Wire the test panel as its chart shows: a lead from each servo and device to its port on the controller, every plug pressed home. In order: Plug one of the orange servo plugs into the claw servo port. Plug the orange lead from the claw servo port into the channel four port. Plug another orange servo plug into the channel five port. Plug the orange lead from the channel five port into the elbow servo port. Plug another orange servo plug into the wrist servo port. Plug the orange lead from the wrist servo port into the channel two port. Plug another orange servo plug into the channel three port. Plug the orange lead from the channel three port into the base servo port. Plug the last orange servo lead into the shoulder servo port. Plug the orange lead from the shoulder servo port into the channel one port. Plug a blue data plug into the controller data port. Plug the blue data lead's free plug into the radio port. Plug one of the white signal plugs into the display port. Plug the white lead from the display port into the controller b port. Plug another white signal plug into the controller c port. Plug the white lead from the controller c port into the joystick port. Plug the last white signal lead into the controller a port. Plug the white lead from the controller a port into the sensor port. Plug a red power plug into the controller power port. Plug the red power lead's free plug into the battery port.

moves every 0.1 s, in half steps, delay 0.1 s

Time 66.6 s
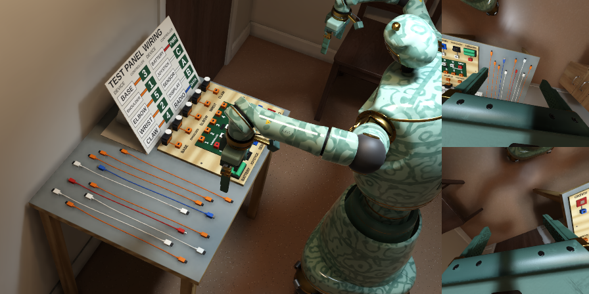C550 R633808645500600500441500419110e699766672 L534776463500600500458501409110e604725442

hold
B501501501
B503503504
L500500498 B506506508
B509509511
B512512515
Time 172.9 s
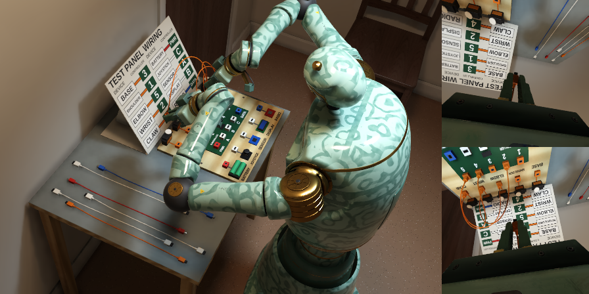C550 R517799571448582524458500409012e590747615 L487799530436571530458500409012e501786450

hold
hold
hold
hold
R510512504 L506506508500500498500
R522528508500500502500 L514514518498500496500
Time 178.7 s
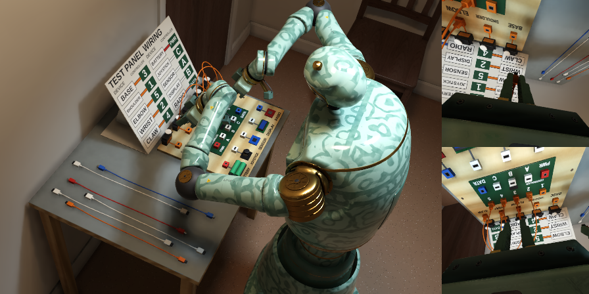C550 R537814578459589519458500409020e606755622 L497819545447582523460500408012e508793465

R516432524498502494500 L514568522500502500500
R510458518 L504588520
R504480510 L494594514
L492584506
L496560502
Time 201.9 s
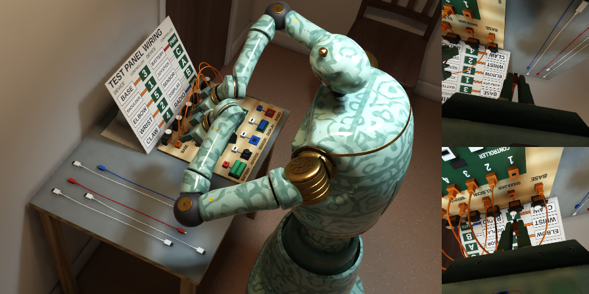C550 R507830567446580526457500410012e571755610 L500813521445580524459500409012e508795444

R492578506e492552490 L506524500498500494500
R498552502500498500500 L504512500
R500530500 L502504498500500498500
R502514500
hold
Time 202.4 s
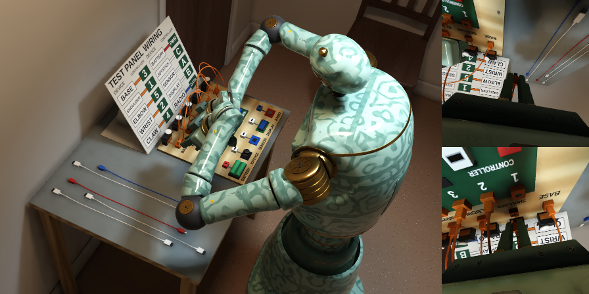C550 R505846568446580525458500409012e569767608 L501818521448582523459500409012e509797444

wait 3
L502498500
R500498502 L504498502
hold
L502500500
hold
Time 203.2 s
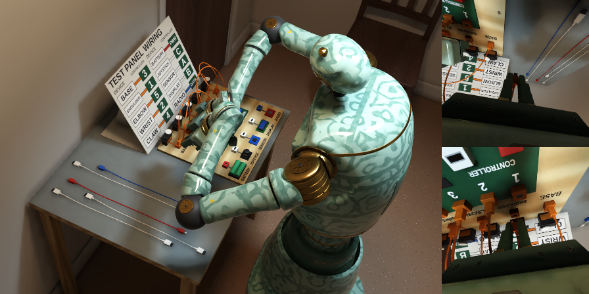C550 R505846568446580525458500409012e569768608 L501818521448582523459500409012e509797444

hold
R500504498
R498508498
R498510498
R500508500
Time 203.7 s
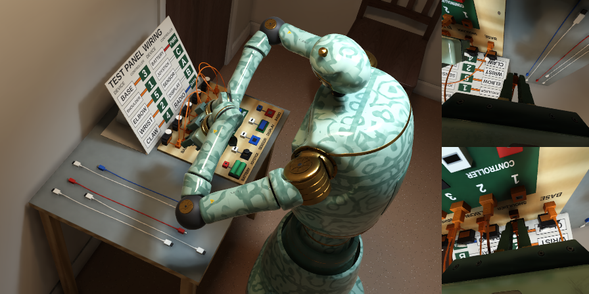C550 R504847568446580525458500409012e569769608 L501818521448583523460500409012e509797444

R502506500
R502506500
R500508500
R502510500
R502512500
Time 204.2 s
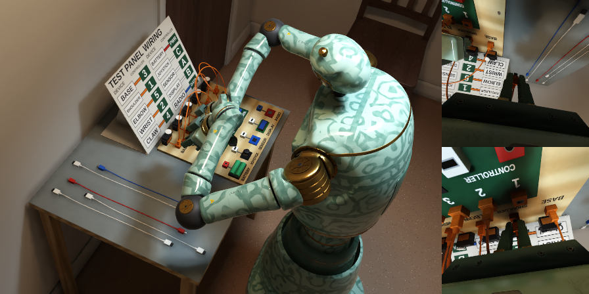C550 R504849568446580525458500409012e569770608 L501818521448582523460500409012e509797444

R502516500
R502520500
R502518500
hold
hold
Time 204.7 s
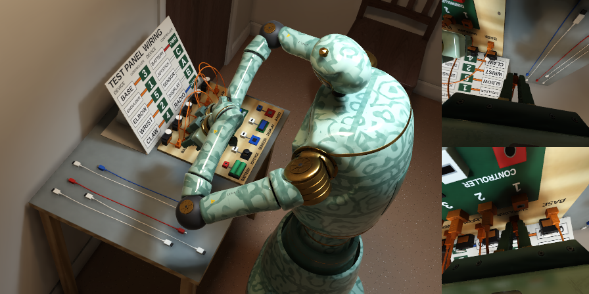C550 R504851568445579526458500409012e569772607 L501818521448582523460500409012e509797444

hold
R502506500
R502502500498500498510
R502500500498500498508
hold
R500496498
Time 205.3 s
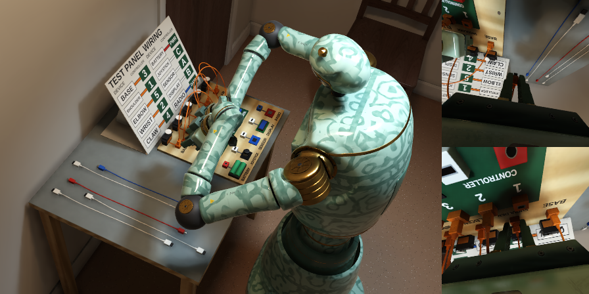C550 R505851568445580525458500409020e569772608 L501818521448583523460500409012e509797444

R502496498
R508488496
R516476494e500478504
R524452494498500496500
R532430498498500494500
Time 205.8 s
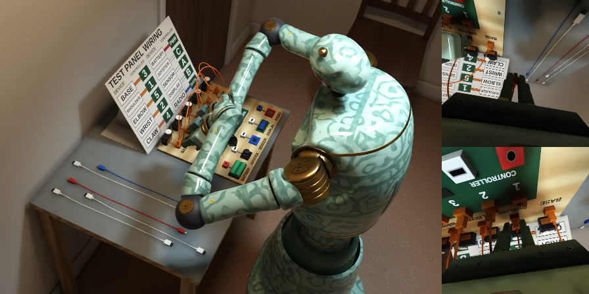C550 R507848567446580525458500409020e569770608 L501818521448583523460500409012e509797444

R536410507496500490500
R536398515494500484500
R534392519492502482500
R534392523492502482500 L502500502
R536400531492500484500 L510500516
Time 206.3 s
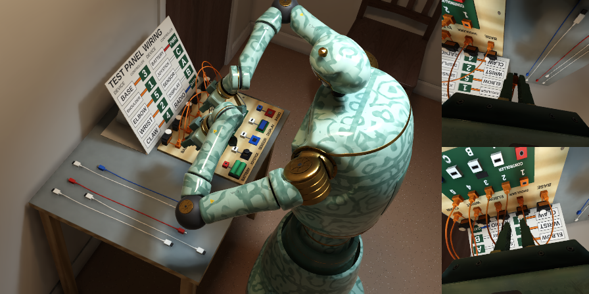C550 R516822570455587521458500409020e576752615 L501818521448582523459500409012e509797444

R535414543494500486500 L521502534
R537438561496500490500 L535508561e503506570
R539454575 L545512583e507504594
R541466583500502498500 L553512597e504482604
R539470585 L555512597e512478602
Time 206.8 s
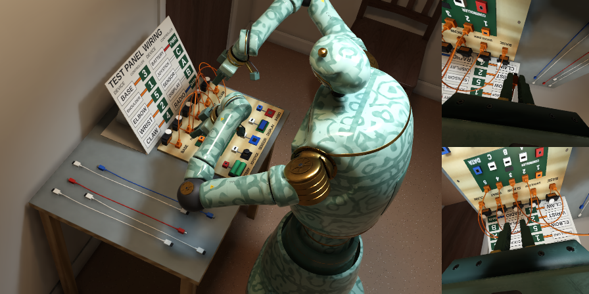C550 R526804585463591517458500409020e594741625 L509821536448583522460500408012e509798458

R537472577 L551522591
R531476564 L541536579502502500500
R519484544 L521560556
R510492524 L501578536
R504496508 L492584516e526548490
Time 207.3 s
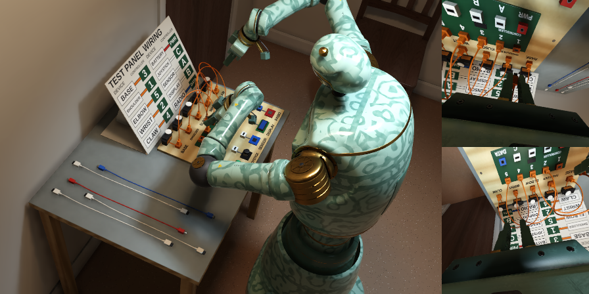C550 R534799601463591517458499409020e613743633 L519831556448583522460499408012e517799480

L492578506
L496558500
L498532500
L498514498
L500504498
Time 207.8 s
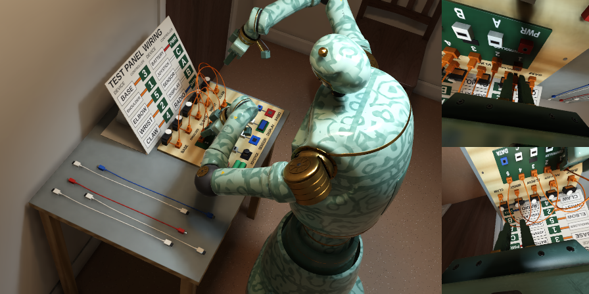C550 R534799602463591517458500409020e614743633 L518847558448582523460500409012e521807478

hold
hold
L498504498
L498508498
L498510498
L500508498
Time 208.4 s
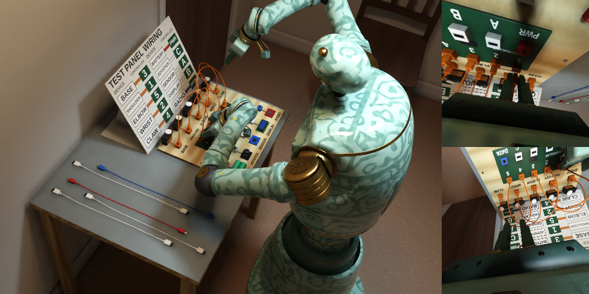C550 R534799602463591517458500409020e614743633 L517848558448583523459500409012e521807477

L500508498
L500508498
L500508498
L500510500
L500514500
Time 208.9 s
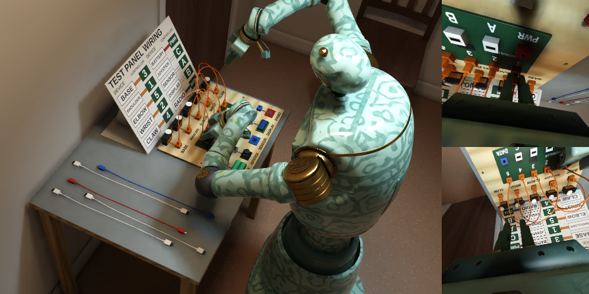C550 R534798602463591517458500409020e614743633 L517850558448582523459500409012e521808477

L500518498
L500518498
L500514498
L500514498
hold
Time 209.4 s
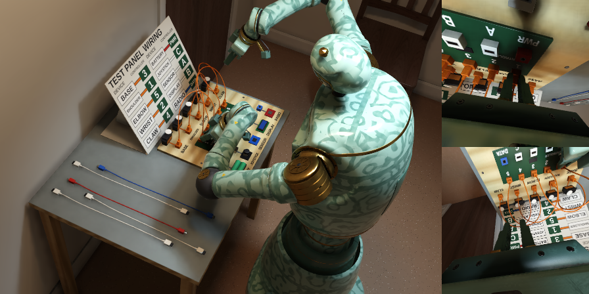C550 R534798602463591517458500409020e614743633 L517851558447582524460500409012e522809477

hold
hold
hold
L500508498
L502502500498500498510
L502502500498500498508
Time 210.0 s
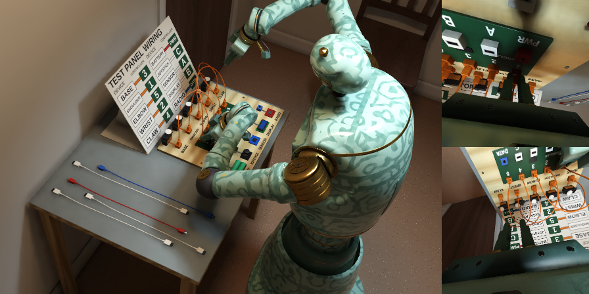C550 R534799602463591517458500409020e614743633 L517851558447582524460500409012e522809477

hold
hold
L502496498
L508488496
L514474494
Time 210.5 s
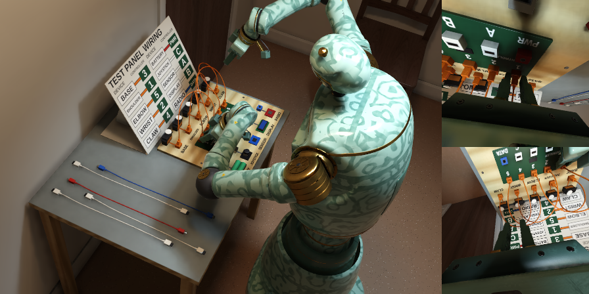C550 R534798602463591517458500409020e614743633 L518851557448582523460500409020e522809477

L522448490500500502500e496492504
L526422488502500504500e494488510
L522402490502500506500e494482518
L516388494502500508500e494474526
L512382496504502508500e472434532
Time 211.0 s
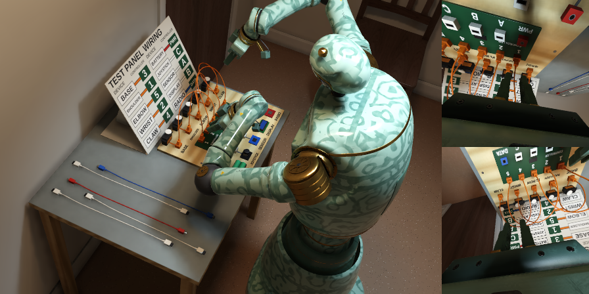C550 R534799602463591517458500409020e614743633 L523833555446580525459500409020e521807478

L510380496504502508500e444370531
L508384496504500510500e442326529
L506394494502500508500e460324519
L506422494500500504500e482364510
L504448496500500502500e494408504
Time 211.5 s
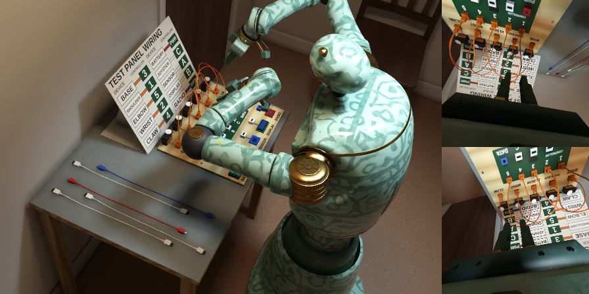C550 R534799602463591517458500409020e614743633 L525803554440575529457500410020e510774485

L502474498e500454502
hold
hold
hold
B501502502
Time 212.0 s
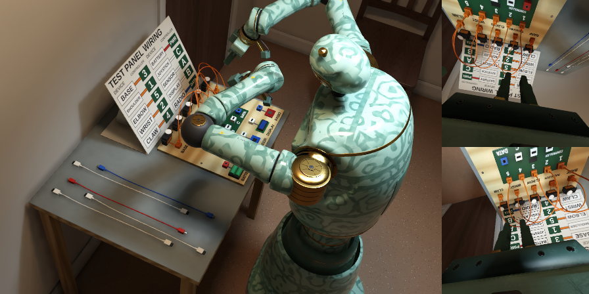C550 R534799602463591517458500409020e614743633 L526799554440575529457500410020e509762486

B505508509
B509516518
B514523526
B517529533
B519533537
